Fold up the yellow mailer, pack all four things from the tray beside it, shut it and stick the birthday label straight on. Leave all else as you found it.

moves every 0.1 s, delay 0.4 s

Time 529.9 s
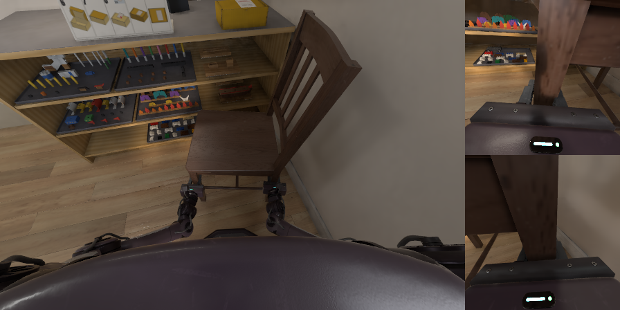C556 R556695351514524596599492488033e579624246 L449696347502525597600500498032e416620247 E497556

B503484499
hold
hold
hold
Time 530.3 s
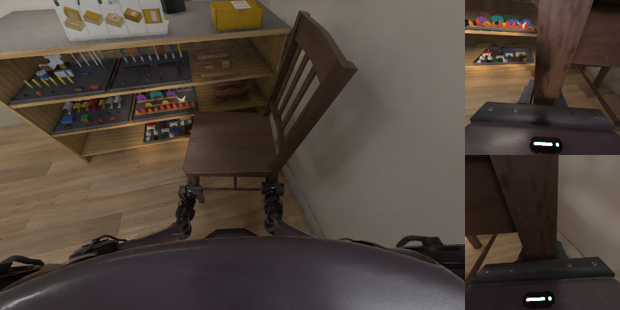C556 R554695351513524596599492488033e580624247 L447697346500525597600500500032e417621247 E497556

hold
hold
R500499499500500500536 L500499499500500500538 B500500500
hold
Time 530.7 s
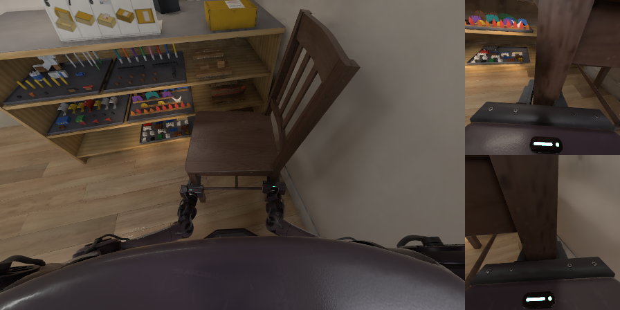C556 R555695351514524596599492488033e579624246 L449697347500525597600500500032e416621247 E497556

hold
hold
hold
hold
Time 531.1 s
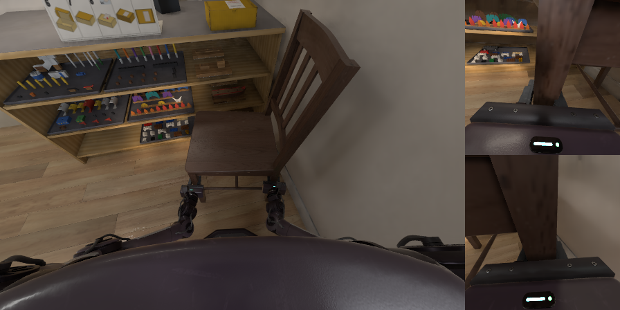C556 R555695351513524596599492488033e579624247 L449697347500525597600500500032e416621247 E497556

hold
hold
R500499500
L500499500
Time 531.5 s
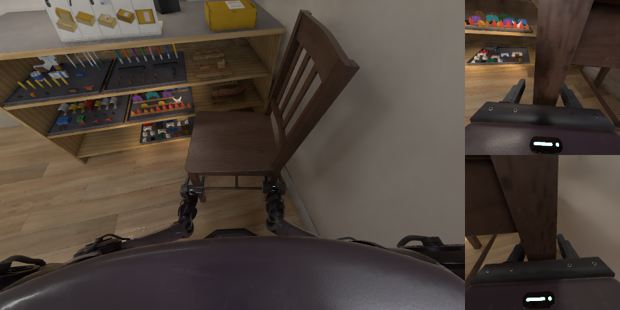C556 R555695351514524596599492488068e579624247 L449697347500525597600500500070e416621247 E497556

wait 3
R501497487500500500510 L500496487500500500510
R502494473 L501493474
R502493467 L502492469
R501493469 L502492470
R500493470 L501492471
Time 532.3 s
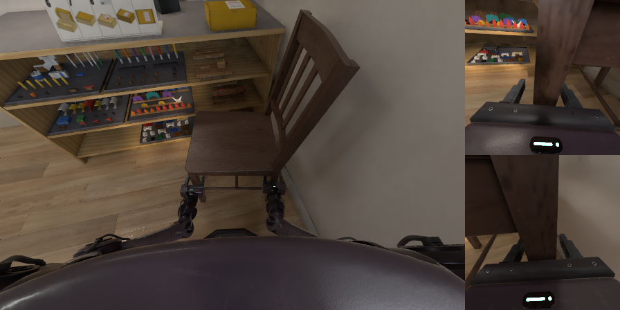C556 R555694351514524596599492488069e580623245 L449696347500525597600500500070e415621246 E497556

R500492469 L501492471
R500492468 L501493470
R500493470 L500494473
R500496482 L500496484
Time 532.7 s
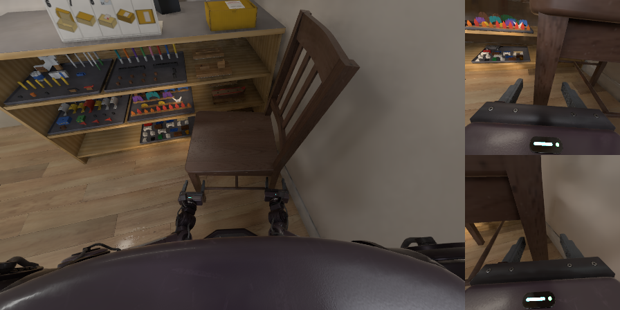C556 R556692337513524596599492488079e586621237 L450693333500526597600500500080e409619239 E497556

hold
hold
L500499500
hold
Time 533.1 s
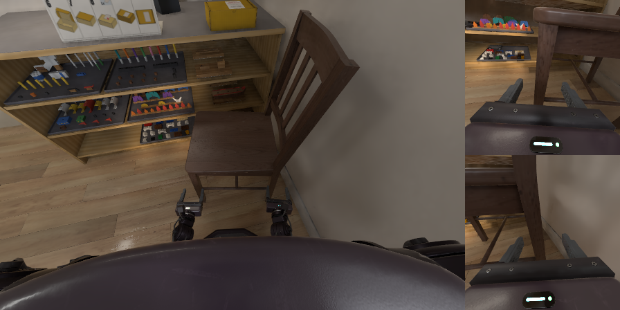C556 R556689325513524596599492488079e589619232 L450691322500526597600500500080e406618235 E497556

hold
hold
L499500499
hold
hold
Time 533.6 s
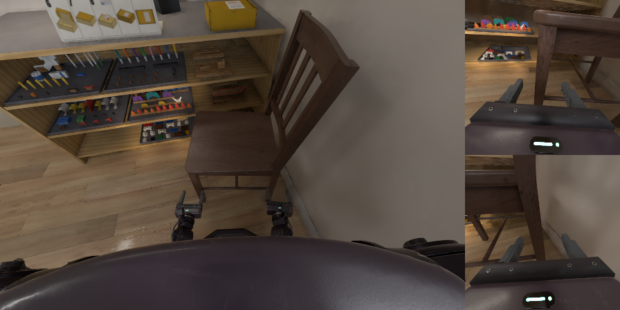C556 R556689324514524596599492488079e590619231 L450690321500525597600500500080e406618234 E497556

hold
E500492
E500468
E500436
E500408
E500396
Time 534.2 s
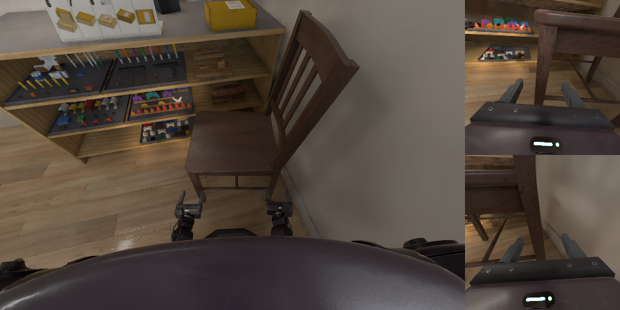C556 R556689324514524596599492488079e590619231 L450691321500525597600500500080e406618234 E497555

E500406
E500435
hold
hold
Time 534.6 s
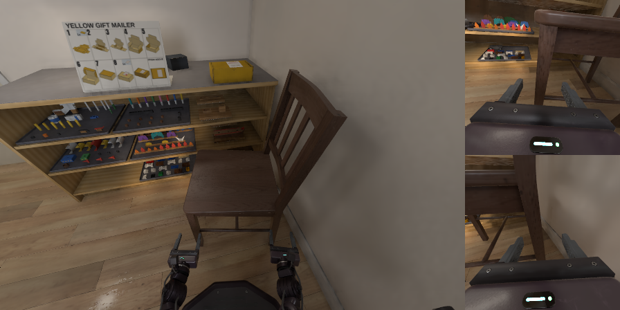C540 R556695321514524596599492488079e590625228 L450696318501525597600500499080e406623231 E497539

hold
hold
hold
hold
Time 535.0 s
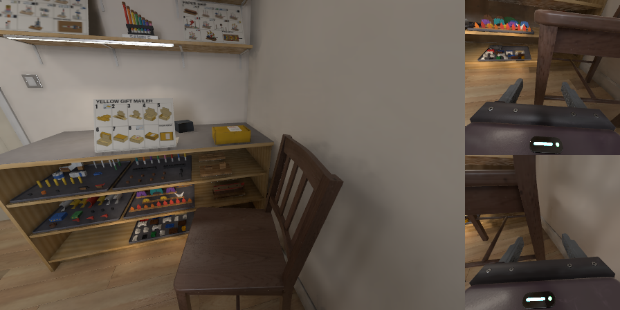C524 R556701320514524596599492488079e589631227 L450703318501525597600500499080e406630231 E497523

hold
hold
hold
hold
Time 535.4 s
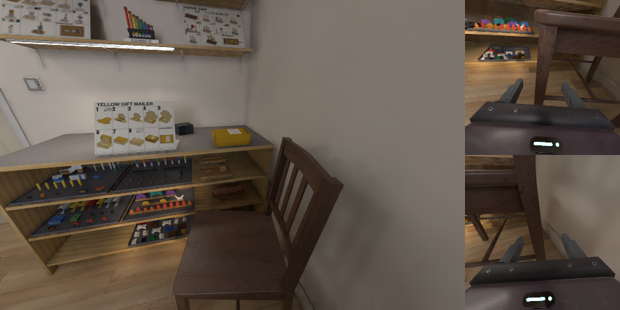C524 R556701320514524596599492488079e589631227 L450703318501525597600500499080e406630231 E497523

hold
hold
hold
hold
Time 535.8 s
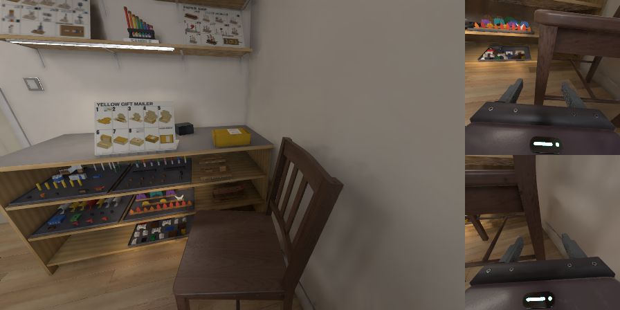C524 R556701320514524596599492488079e589631227 L450703318501525597600500499080e406630231 E497523

done
